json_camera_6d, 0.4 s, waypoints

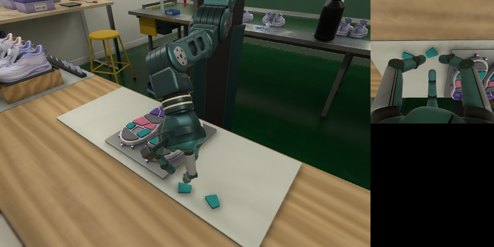R -6 107 530, 2 81 59, -36 -55 76, 33, tips 0 -25 152, 22 12 152, -22 13 153. Base. Camera 1300, -1 -81 -59
{"arm": {"position": [-0.006, 0.107, 0.530], "rotation": [-0.932, 0.227, -0.282, -0.361, -0.546, 0.755], "gripper": 0.033, "thumb": [0.000, -0.025, 0.152], "index": [0.022, 0.012, 0.152], "middle": [-0.022, 0.013, 0.153]}, "base": [0.000, 0.000, 0.000]}

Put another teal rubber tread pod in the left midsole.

{"arm": {"position": [-0.005, 0.152, 0.561], "rotation": [-0.932, 0.221, -0.287, -0.362, -0.548, 0.754], "gripper": 0.034, "thumb": [0.000, -0.025, 0.152], "index": [0.022, 0.012, 0.153], "middle": [-0.021, 0.013, 0.153]}, "base": [0.000, 0.000, 0.000]}
